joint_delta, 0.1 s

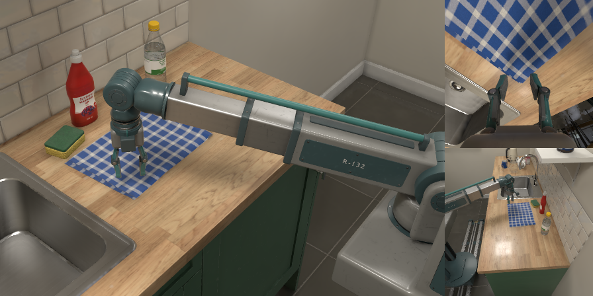R joints -25 97 85 141 0 -97 67, 665 292 230, 0 0 -100, -67 -75 0, 44. Torso joints 625. Base. Camera -102 983 1124, 46 -63 -63, -79 -61 4

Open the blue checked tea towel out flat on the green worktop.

R505481496496500519495500 B500500500
